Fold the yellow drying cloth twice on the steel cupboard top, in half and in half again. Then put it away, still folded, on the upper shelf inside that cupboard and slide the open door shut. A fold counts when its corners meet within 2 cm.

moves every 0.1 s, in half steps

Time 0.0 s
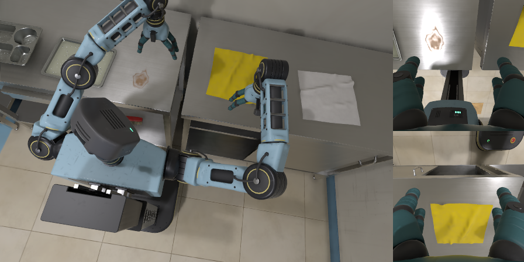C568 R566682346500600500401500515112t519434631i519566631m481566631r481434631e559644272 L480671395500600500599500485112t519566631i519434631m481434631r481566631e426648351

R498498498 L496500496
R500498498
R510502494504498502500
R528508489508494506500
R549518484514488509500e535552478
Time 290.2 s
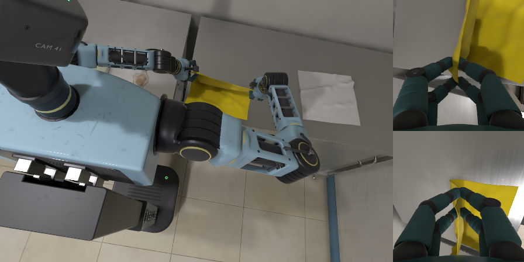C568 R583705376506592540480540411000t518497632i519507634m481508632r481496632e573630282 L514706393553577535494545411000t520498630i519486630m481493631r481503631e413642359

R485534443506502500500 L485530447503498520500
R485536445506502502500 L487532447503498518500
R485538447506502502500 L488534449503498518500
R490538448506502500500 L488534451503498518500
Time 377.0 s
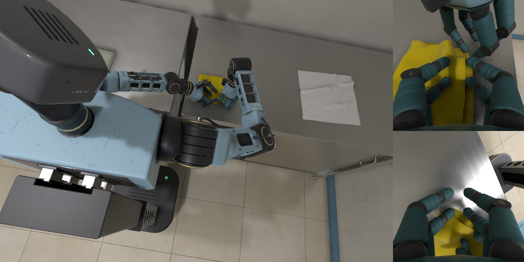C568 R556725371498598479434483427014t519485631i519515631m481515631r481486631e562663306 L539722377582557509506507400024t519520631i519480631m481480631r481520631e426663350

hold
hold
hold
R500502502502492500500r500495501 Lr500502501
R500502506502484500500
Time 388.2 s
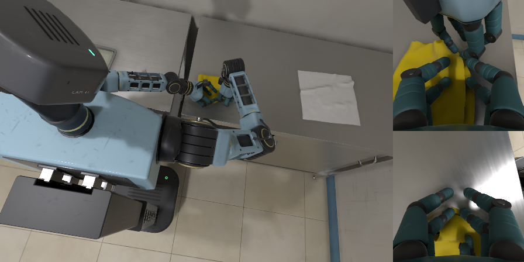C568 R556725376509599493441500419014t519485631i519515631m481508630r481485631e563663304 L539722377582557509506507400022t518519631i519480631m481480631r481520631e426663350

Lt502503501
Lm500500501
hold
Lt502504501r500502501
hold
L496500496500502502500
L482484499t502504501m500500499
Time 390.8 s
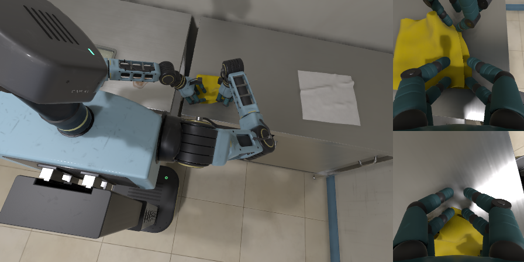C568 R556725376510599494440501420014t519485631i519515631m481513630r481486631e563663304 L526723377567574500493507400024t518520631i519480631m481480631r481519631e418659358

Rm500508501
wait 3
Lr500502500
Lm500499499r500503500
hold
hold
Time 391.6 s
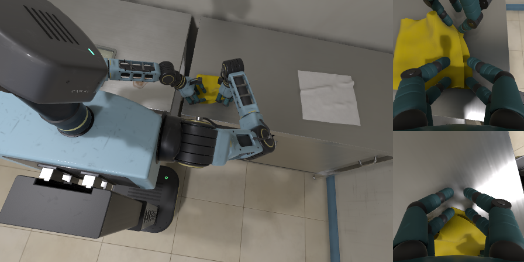C568 R556725376510599494440501420014t519485631i519515631m481519630r481486631e563663304 L526723377567574501493507400024t518520631i519480631m481480631r481520631e418659358

Lr500502501
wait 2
R498502496506500494500 Lm500500501
R498500496512500489500
R498500494517500485500
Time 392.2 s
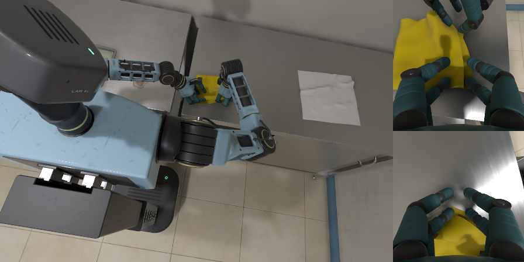C568 R555725376512599497441505420014t519485631i519515631m481519630r481484632e563663303 L526723377567574500493506400024t518520631i519480631m481479631r481520631e418659358

R498498494517500485500
R500500496514500489500
R504500496 Lm500501500
R508502496
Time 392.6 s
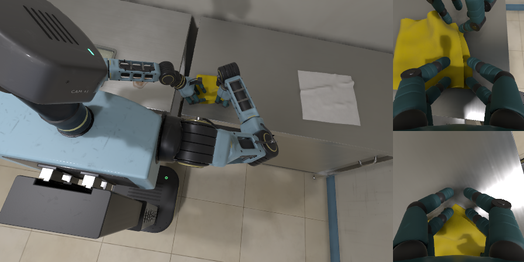C568 R556725376518598504441514420014t519485631i519515631m481519630r481484632e564662299 L526723377567574500493507400024t518520631i519480631m481480631r481520631e418659358

R510502496502500498500
R512502493
R512502493
R512502493
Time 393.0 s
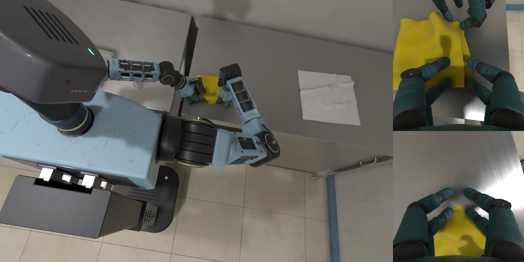C568 R558725375518598505441514420014t519485631i519515631m481519630r481484632e565661298 L526723377567574500493507400024t518520631i519480631m481480631r481520631e418659358

R512502495
R512502495
R510502496
R510502496
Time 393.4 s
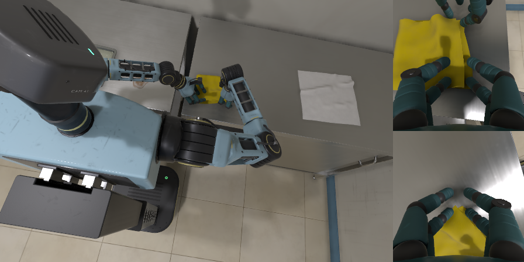C568 R559725375518598505441514420014t519485631i519515631m481519630r481484632e566661298 L526723377567574500493507400024t518520631i519480631m481480631r481520631e418659358

R508502496
hold
Lm500499500
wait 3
R502502496
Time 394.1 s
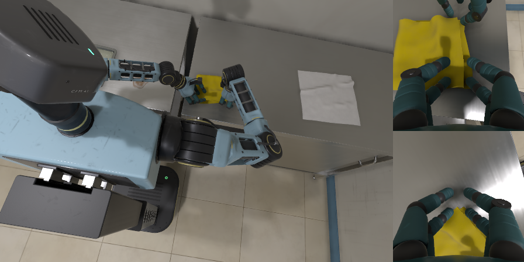C568 R560725374518598505441514420014t519485631i519515631m481519630r481484632e566660297 L526723377567574500493507400024t518520631i519480631m481480631r481520631e418659358

R506502496
R508502496
R508502496
R508502496 Lm500500499
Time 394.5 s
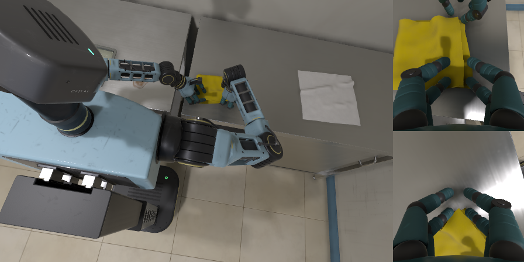C568 R561725374518598505441514420014t519485631i519515631m481519630r481484632e567660297 L526723377567574500493507400024t518520631i519480631m481480631r481520631e418659358

R508502496
R508502498
R506502498
Lm500500501
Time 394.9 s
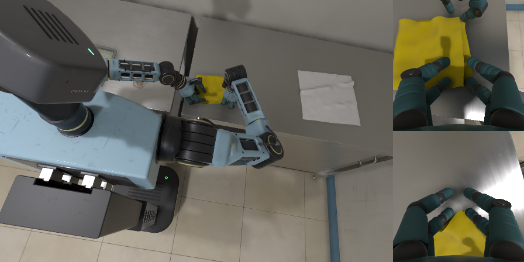C568 R562725374518598505441514420014t519485631i519515631m481519630r481484632e567659297 L526723377567574500493506400024t518520631i519480631m481480630r481520631e418659358

R502500498
R500496498
R500492496
R500484494
R498480490
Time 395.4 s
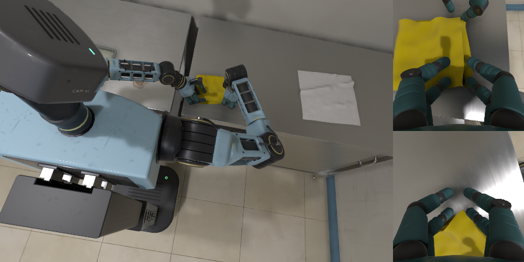C568 R563724374518598505441515420014t519485631i519515631m481520631r481484632e567659297 L526723377567574500493506400024t518520631i519480631m481480631r481520631e418659358

R496482492
R496488494
hold
hold
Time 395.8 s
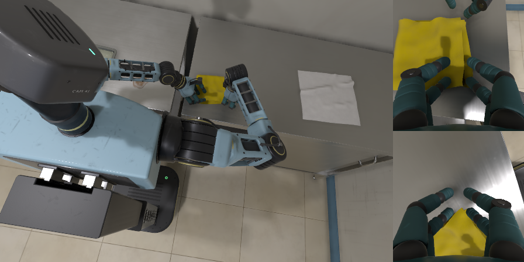C568 R562722373518598505441515420014t519485631i519515631m481521631r481484632e568658296 L526723377567574500493506400024t518520631i519480631m481480631r481520631e418659358

hold
Rm500494500r500505499
Rm500495501
Rm500495501
Rm500494500
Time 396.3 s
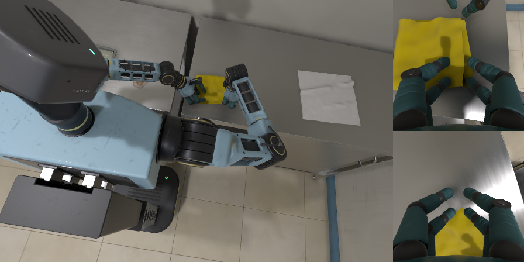C568 R562722373518598505441515420014t519485631i519515631m481516632r481488631e568658296 L526723377567574500493506400024t518520631i519480631m481480631r481520631e418659358

Rm500493499 Lr500501501
Rr500501500
hold
Lr500501500
hold
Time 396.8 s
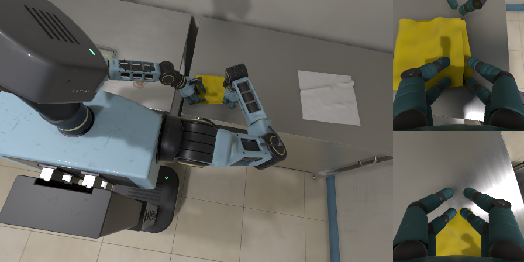C568 R562722373518598505441515420014t519485631i519515631m481510631r481489631e568658296 L526723377567574500493506400024t518520631i519480631m481480631r481520631e418659358

hold
R494500498498488502500
R490500500496478502500
R486502501494470504500
R484502501494468504500
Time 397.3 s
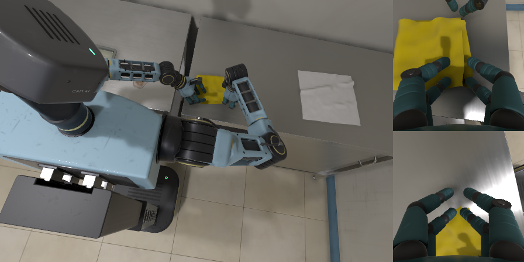C568 R562722373517598505448513415014t519485631i519515631m481510631r481489631e568658296 L526723377567574500493506400024t518520631i519480631m481480631r481520631e418659358

R486502501494476502500
hold
hold
R498498498500498500500
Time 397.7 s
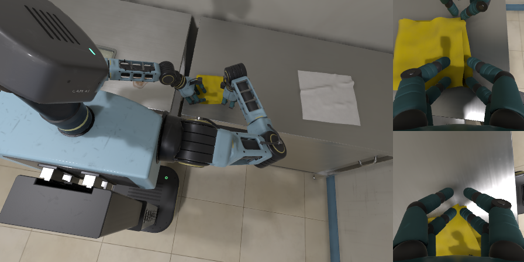C568 R560722373515599504457510410014t519485631i519515631m481510631r481489631e568658297 L526723377567574500494506400024t518520631i519480631m481480631r481520631e418659358

hold
hold
hold
R496504500
R496510502
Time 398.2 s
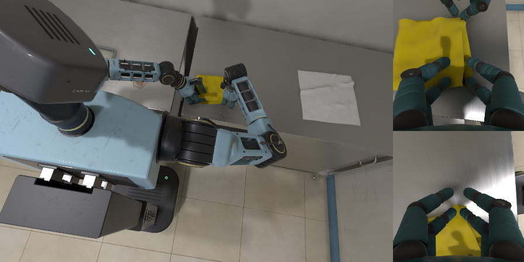C568 R560723373515599504457510410014t519485631i519515631m481510631r481489631e568658297 L526723377567574500493506400024t518520631i519480631m481480631r481520631e418659358

R496512502
R496512500
R498510500
R498510498
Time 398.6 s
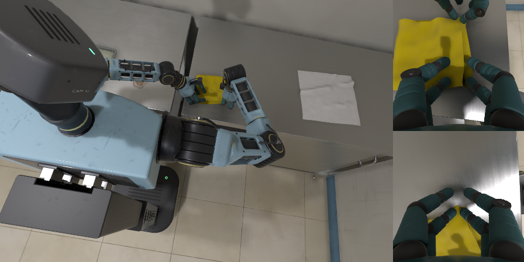C568 R560725374515599504457510410014t519485631i519515631m481509631r481489631e567659297 L526723377567574500494506400024t518520631i519480631m481480631r481520631e418659358

hold
hold
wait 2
Rr500494500
hold
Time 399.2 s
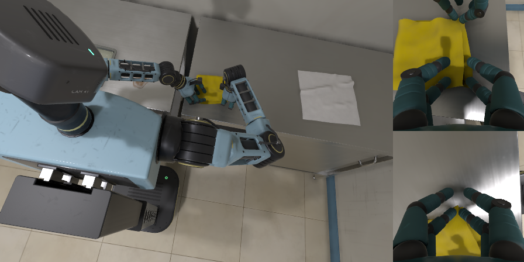C568 R560725374515599504457510410014t519485631i519515631m481507630r481488631e567659297 L526723377567574500494506400024t518520631i519480631m481480631r481520631e418659358

Rr500494500
Rr500493500
Rr500495500
hold
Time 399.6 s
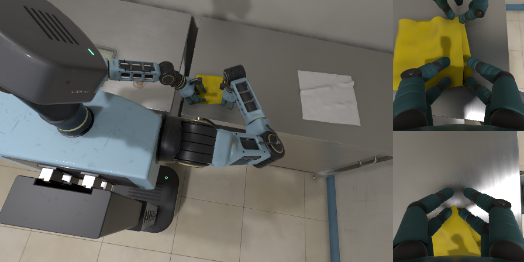C568 R560725374515599504457510410014t519485631i519515631m481507630r481480631e567659297 L526723377567574500494506400024t518520631i519480631m481480631r481520631e418659358

hold
hold
Lr500501501
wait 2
R500500502488500505500
R500498502476500511500
R500496504467500518500
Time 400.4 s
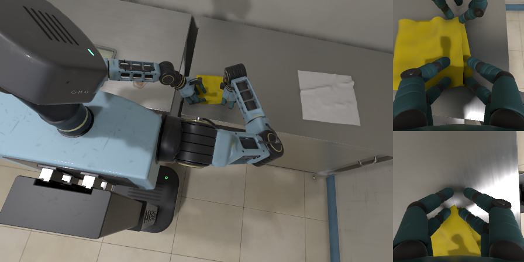C568 R560725374513599499457505410014t519485631i519515631m481507630r481479631e566659300 L526723377567574500494507400024t518520631i519480631m481480631r481520631e418659358

R500494504467502518500
R494494502475510513500m500502501
R490496500486520509500
R486498501494530504500 Lr500501500
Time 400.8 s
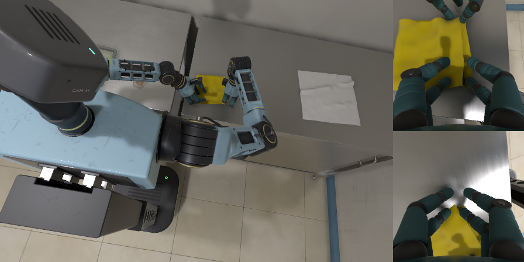C568 R559725374504599484454488412014t519485631i519515631m481509631r481479631e564661307 L526723377567574500493506400024t518520631i519480631m481480631r481520631e418659358

R488498499498534500500
R486498499500536500500
R486498499500534500500
R488498499500526500500 Lr500502500
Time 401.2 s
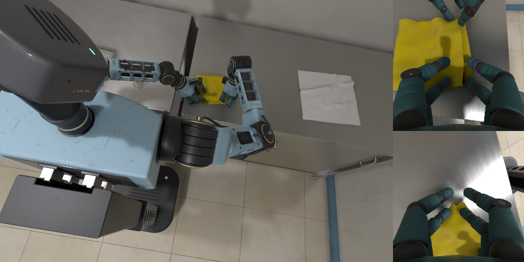C568 R558724374500599483438487422014t519485631i519515631m481509631r481479631e562662307 L526723377567574500494506400024t518520631i519480631m481480631r481520631e418659358

hold
hold
hold
hold
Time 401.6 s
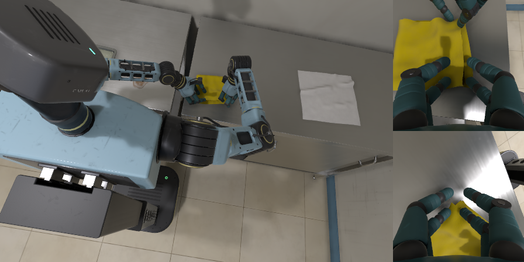C568 R557724374499599483433487427014t519485631i519515631m481509631r481479631e562662307 L526723377567574500494506400024t518520631i519480631m481480631r481520631e418659358

R498500498502498498500
R498502498504498496500 Lr500501501
R498502496506496494500
R498502496508496494500
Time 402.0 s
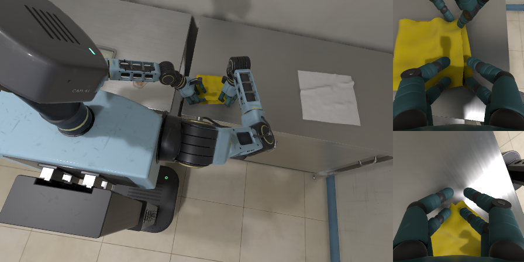C568 R557725374501599485434490426014t519485631i519515631m481509631r481479631e562662307 L526723377567574500494506400024t518520631i519480631m481480631r481520631e418659358

R498504496508496494500r500499501
R498504496508498494500
R498504496504498496500r500498501
Rr500497501
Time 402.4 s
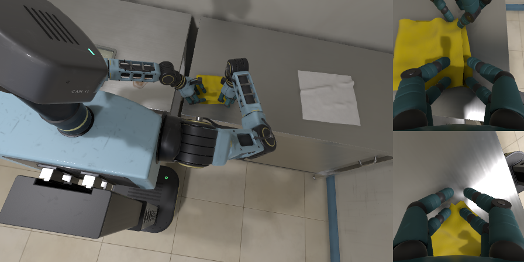C568 R557725374504599489435494424014t519485631i519515631m481509631r481479631e563662304 L526723377567574500494507400024t518520631i519480631m481480631r481520631e418659358

hold
Rr500497501
Rr500496501
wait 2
Rm500507500r500496500
hold
Rm500507501
Rm500505501r500495501
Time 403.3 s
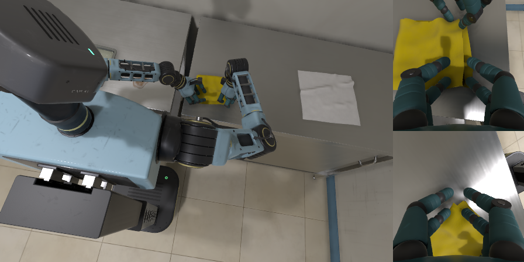C568 R557725374504599489435494424014t519485631i519515631m481513630r481479630e563662304 L526723377567574500493506400024t518520631i519480631m481480631r481520631e418659358

hold
Rr500497502
Rr500499502
Rr500500502
Rr500500502
Rr500500501 Lr500502500
hold
Rr500499500
Rr500498499
hold
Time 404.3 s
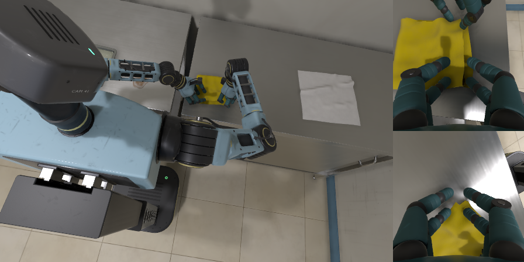C568 R557725374505599489435495424014t519485631i519515631m481515630r481479631e563662304 L526723377567574500494506400024t518520631i519480631m481480631r481520631e418659358

R498502498500500498500r500497499
R498502498504500496500
R500500498510500492500r500497500
R500500496513500487500r500500501 Lr500501501
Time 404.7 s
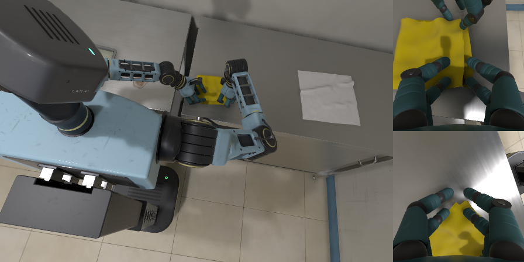C568 R557725374507599492435498424014t519485631i519515631m481515630r481477630e564662304 L526723377567574500493506400024t518520631i519480631m481480631r481520631e418659358

R500498496515500485500r500502501
R500500496515500485500
R502500496513500487500
R500500498 L498492498
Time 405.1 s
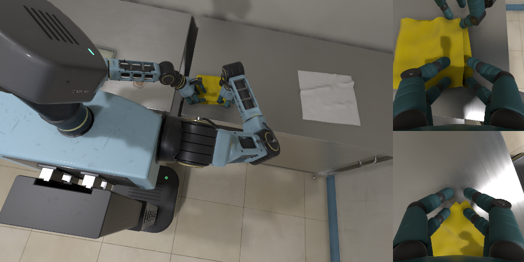C568 R557724374514599500435509424014t519485631i519515631m481515630r481479631e565661300 L526723377567574500493506400024t518520631i519480631m481480631r481520631e418659358

L500482500
R500502500502500496500 L512474505506500498500
L525470511510500498500r500500499
L535478516514500499500e540480494
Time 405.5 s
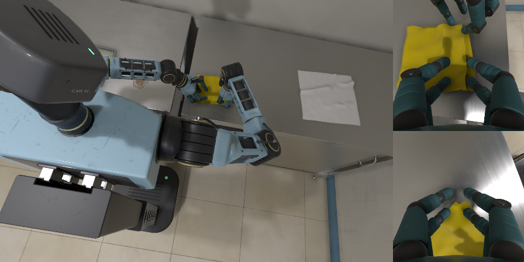C568 R558724374515599501435511424014t519485631i519515631m481515630r481479631e566661299 L528719378568574503493509401024t518520631i519480631m481480631r481521631e418658359

L537490518516500499500e547482488
L529502513
L516512507
L504516502
